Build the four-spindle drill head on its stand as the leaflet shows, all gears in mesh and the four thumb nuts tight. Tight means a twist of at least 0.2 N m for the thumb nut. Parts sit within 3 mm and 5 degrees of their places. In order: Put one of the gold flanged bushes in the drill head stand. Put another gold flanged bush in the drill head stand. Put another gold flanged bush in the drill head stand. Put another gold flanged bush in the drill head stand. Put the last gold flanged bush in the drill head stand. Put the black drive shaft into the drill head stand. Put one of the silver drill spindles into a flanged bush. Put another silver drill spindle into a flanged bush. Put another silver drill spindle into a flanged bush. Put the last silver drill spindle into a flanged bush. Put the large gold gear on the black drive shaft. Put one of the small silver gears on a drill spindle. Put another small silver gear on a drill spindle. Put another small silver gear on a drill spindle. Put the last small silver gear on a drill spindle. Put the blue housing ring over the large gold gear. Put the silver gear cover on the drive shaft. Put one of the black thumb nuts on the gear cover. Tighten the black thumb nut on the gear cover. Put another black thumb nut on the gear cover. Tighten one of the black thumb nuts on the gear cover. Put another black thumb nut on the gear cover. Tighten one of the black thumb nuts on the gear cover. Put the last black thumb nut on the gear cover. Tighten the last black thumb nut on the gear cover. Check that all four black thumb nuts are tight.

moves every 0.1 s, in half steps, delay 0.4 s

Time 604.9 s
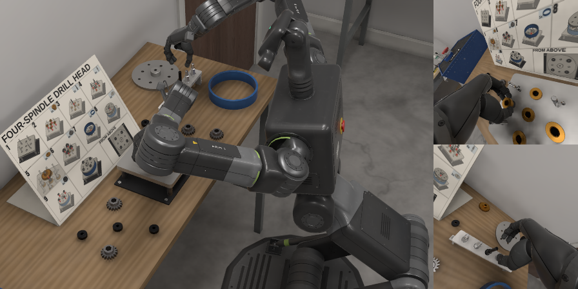C543 R467807669500600500410500544035t515521624i523572625m506572625r490540566l479539559e547763713 L449826578500600499588500547019t514471624i524440626m505436626r490458556l478458551e466757514

hold
hold
hold
L504498499
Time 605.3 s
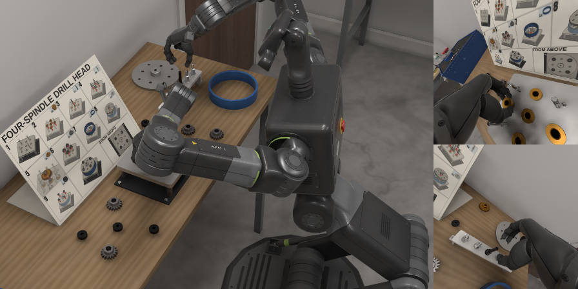C543 R467807669500600500410500544035t515521624i523572625m506572625r490540566l479539559e547763713 L448827578500600498588501547019t514471624i524440626m505436626r490458556l478458551e466757515

hold
L503500497
L502502499
L502504499
L502504499
L503504497
L502506496
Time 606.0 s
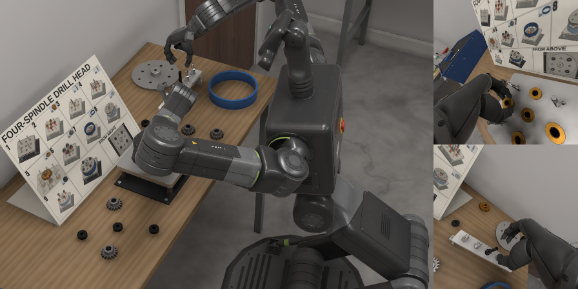C543 R467807669500600500410500544035t515521624i523572625m506572625r490540566l479539559e547763713 L449828578500600498588501547019t514471624i524440626m505436626r490458556l478458551e466757515

hold
L502504496
hold
hold
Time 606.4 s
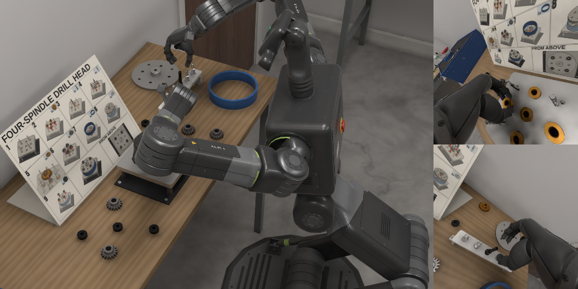C543 R467807669500600500410500544035t515521624i523572625m506572625r490540566l479539559e547763713 L449829578500600498588501547019t514471624i524440625m505436626r490458556l478458551e465758515

hold
L500500497
L500500500
hold
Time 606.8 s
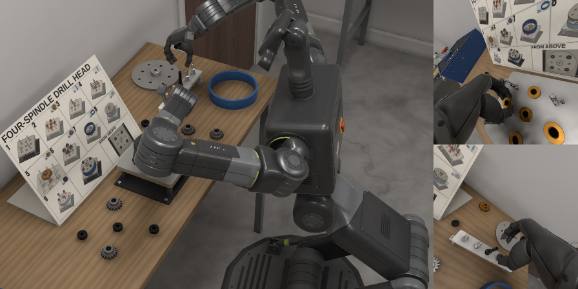C543 R467807669500600500410500544035t515521624i523572625m506572625r490540566l479539559e547763713 L449830578500600499588501547019t514471624i524440625m505436626r490458556l478458551e465759515

Lt502484496i499507498m500510496
Lt501495499i500502499m500503499
Lt500501500i500499500m500499500
Lt500501500i500499500m500499500
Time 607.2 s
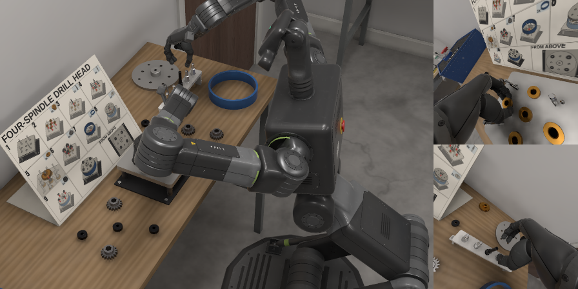C543 R467807669500600500410500544035t515521624i523572625m506572625r490540566l479539559e547763713 L449830578500600498588501547019t514471624i524440625m505436626r490458556l478458551e465759515

Lt500502500i499498500m500498500
Lt500502500i500498500m500498500
Lt501506500i500493500m500495500r500501501l500501501
Lt501507500i500489500m500494500r500503503l501502503
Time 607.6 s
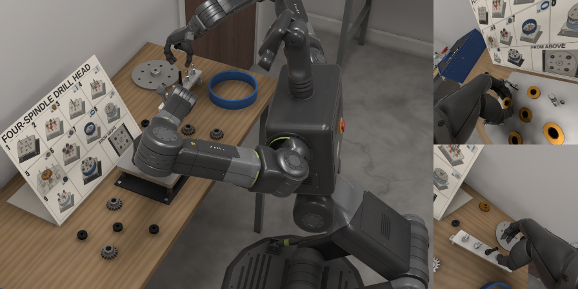C543 R467807669500600500410500544035t515521624i523572625m506572625r490540566l479539559e547763713 L448830578500600498588501547022t514473624i524439626m505435626r490458556l478458551e465759516

Lt501507500i499491500r500502506l501502505
Lt501505500i499494500m501498500l500501504
Lt501503500r500500503
Lm501500499r500500502l500500502
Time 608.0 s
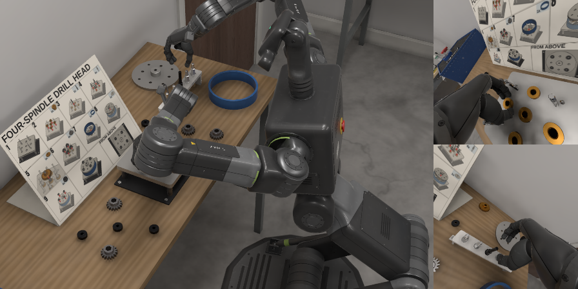C543 R467807669500600500410500544035t515521624i523572625m506572625r490540566l479539559e547763713 L448830578500600498588501547029t514476624i524434626m505431626r490458557l478459552e465759516

Lt500497500i500501500m500502499r500500504l501500503
Lt501489499i500505499m500505499r500499502l501500502
Lt501481497i500509498m500508498r500499498l500500499
L500498497t502479495i499510498m500509497r500500497l500500497
L500488497t499506501i501497501m500496501r500500502l500500502
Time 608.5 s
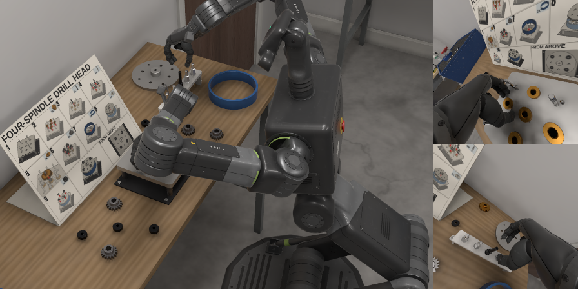C543 R467807669500600500410500544035t515521624i523572625m506572625r490540566l479539559e547763713 L448830578500600498588501547040t515482624i523427626m506428626r490460563l478461556e465759516

L500498497t499509502m500494502r500500502l500500502
Lt498511502m500493502r500500502
Lt499504500i500498500m500498500r500500501l500500501
hold
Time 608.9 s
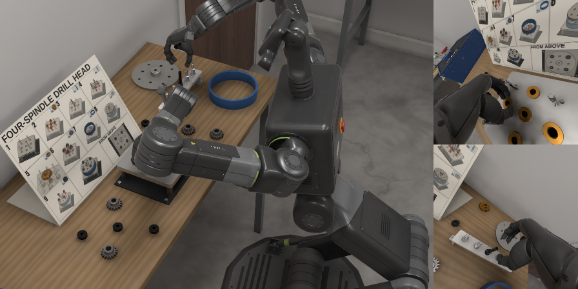C543 R467807669500600500410500544035t515521624i523572625m506572625r490540566l479539559e547763713 L449830578500600498588500547021t516470623i523435624m506434624r490459563l479461557e465759516

Lm500501500
hold
Rt500499500i500503501m500499499
Rt500490501i498512502m499487492 Lt500500501
